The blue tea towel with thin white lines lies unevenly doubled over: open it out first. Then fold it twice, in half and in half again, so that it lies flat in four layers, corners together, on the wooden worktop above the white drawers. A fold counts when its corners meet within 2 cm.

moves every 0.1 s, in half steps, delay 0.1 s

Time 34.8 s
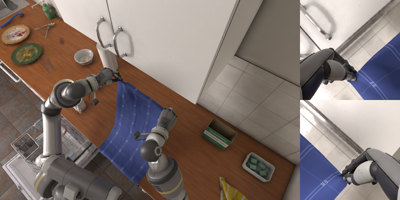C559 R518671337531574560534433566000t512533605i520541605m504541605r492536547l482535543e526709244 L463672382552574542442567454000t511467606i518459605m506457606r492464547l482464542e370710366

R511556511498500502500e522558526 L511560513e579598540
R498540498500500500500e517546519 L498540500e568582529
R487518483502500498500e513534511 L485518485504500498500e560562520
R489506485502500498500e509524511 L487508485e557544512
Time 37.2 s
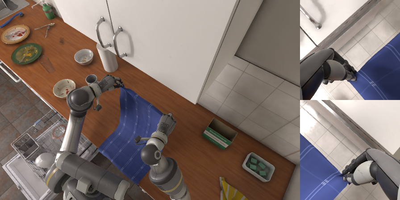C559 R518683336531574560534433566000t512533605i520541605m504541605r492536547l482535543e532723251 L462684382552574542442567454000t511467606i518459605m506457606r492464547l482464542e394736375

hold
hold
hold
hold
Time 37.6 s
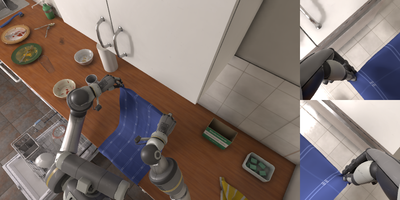C559 R518683336531574560534433566000t512533605i520541605m504541605r492536547l482535543e532723251 L462684382552574542442567454000t511467606i518459605m506457606r492464547l482464542e394736375

hold
R509508509498500502500e501508514 L509508509498500502500
R520518523494500504500e502522526 L520518523496500504500
R535534540490500505500e502524530 L533534542493500509500
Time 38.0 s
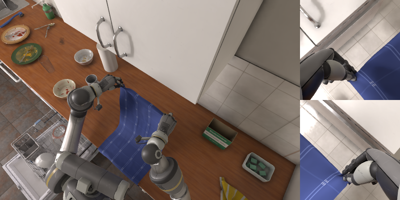C559 R518684337530575559534433566000t512533605i520541605m504541605r492536547l482535543e532724252 L463684382552575541441566454000t511467606i518459605m506457606r492464547l482464542e395736375

R542542549488500505500 L540542551491500511500
R546548555488500507500 L546546555493500511500
R550550556488500507500 L548548559493500509500
R550552558490502505500 L548552559492500507500
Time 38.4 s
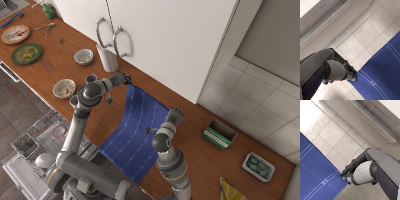C559 R528694349526581552537442572000t512533605i520541605m504541605r492536547l482535543e532729258 L473694394545581536436558449000t511467606i518459605m506457606r492464547l482464542e398740376

R548554559492502503500 L546554559494498506500
R548554557494500502500 L546554559
R550554554 L546554557498500502500e514520499
R550556556500502500500 L546554559e514518497
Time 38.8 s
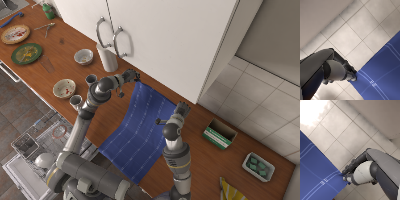C559 R538705360524585547539447575000t512533605i520541605m504541605r492536547l482535543e531733264 L482705406542584533434554447000t511467606i518459605m506457606r492464547l482464542e403745376

R546554557500502500500 L546552559
R548554557502502500500 L546554559502498498500
R550554558506502498500 L546552559506498496500
R550550556510504493500 L548552559508496493500
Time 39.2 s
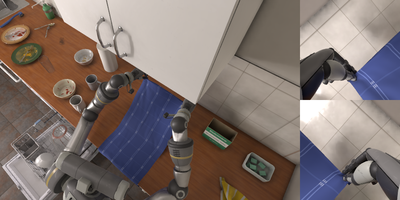C559 R550719374524585547540447575000t512533605i520541605m504541606r492536547l482535543e530739271 L494718420542584534435554447000t511467606i518459605m506457606r492464547l482464542e407749375

R548550557512504493500 L546550559507496491500
R548552557512504493500 L546552559507496489500
R546556555512504493500 L546556557509496489500
R544560553512504493500 L542560553509494489500
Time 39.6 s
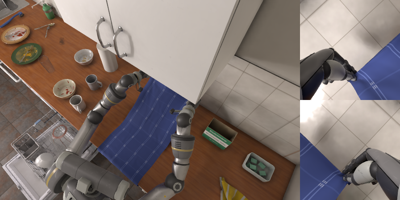C559 R559729386529580552539440570000t512533605i520541605m504541606r492536547l482535543e527744278 L503728432546580538439560448000t511467606i518459605m506457606r492464547l482464542e413754373

R542564549510504495500 L540562549507494491500
R535570542506506496500 L535570544506494494500
R531576536504506498500 L529578536504494498500
R526582530502506500500 L522584530502494500500
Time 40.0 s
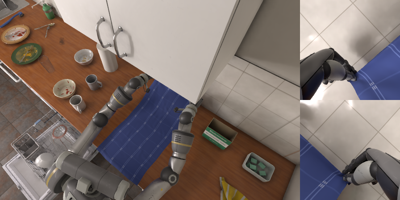C559 R569745398534576556540434564000t512533605i520541605m504541606r492536547l482535543e521750286 L513745444548575545445566449000t511467606i518459605m506457606r492464547l482464542e421757369

R520586525500506500500e478516528 L520584527500494500500
R515582519498506500500 L518582521498494500500
R515572513498506500500 L511574515498494502500
R509564509498504500500 L507562510498496502500
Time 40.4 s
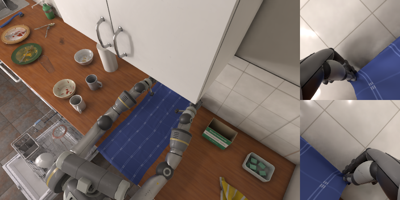C559 R573764403536576554543435563000t512533605i520541605m504541606r492536547l482535543e516754293 L517763449546576546447565446000t511467606i518459605m506457606r492464547l482464542e427761365

R504554506498504502500 L504552506498496502500
R504538502498504502500 L502538504
R502522502 L500524502
R500510500 L500510502
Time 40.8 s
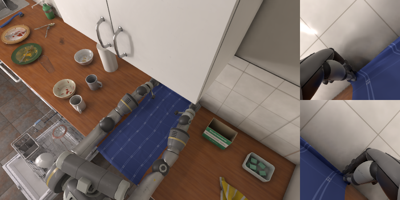C559 R574774404537577552545436562000t512533605i520541605m504541606r492536547l482535543e511758297 L518774450544577547447564444000t511467606i518459605m506457606r492464547l482464542e431762363

L498504502
R502502498
L498502500
hold
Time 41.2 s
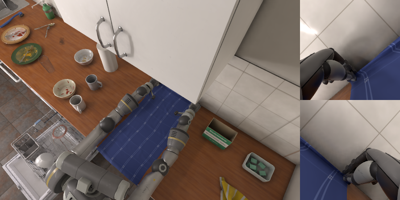C559 R574775404537577552545436562000t512533605i520541605m504541606r492536547l482535543e510759298 L518774450544577547447564444000t511467606i518459605m506457606r492464547l482464542e431762363

hold
R500484500 L498484500
R500464500502500498500 L498464500502500498500
R498440500506500496500 L498440500504500496500
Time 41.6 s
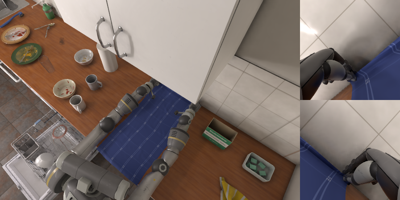C559 R574773404537577552545436562000t512533605i520541605m504541606r492536547l482535543e510758298 L518772450544577547447564444000t511467606i518459605m506457606r492464547l482464542e430762363

R500424498508500493500 L500426498506500494500
R500416496508500493500 L500416496508500493500
R498416496510500493500 L498416496510500493500
R498416498512500493500 L498416496509500491500
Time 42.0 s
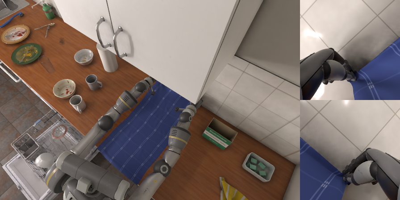C559 R574756404540572556542431559000t512533605i520541605m504541606r492536547l482535543e512752296 L518755450548572551451569448000t511467606i518459605m506457606r492464547l482464542e430758364

R498416498511498491500 L496418496509500489500
R496416496511498491500 L496416496511502489500
R496416494511498491500 L496418496511502489500
R498418494513496491500 L496418496511502489500e496458498
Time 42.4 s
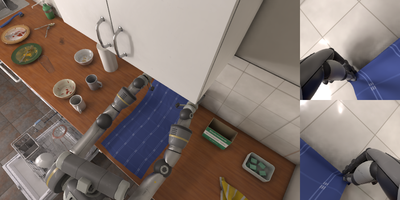C559 R573739403544565562537424553000t512533605i520541605m504541605r492536547l482535543e513745295 L518739449552565555455576453000t511467606i518459605m506457606r492464547l482464542e429752364

R498426494513496491500 L496424496511504489500
R496442494510498493500 L494442496509504491500
R498462496508498495500 L498464498506502496500
R500484500 L500482500
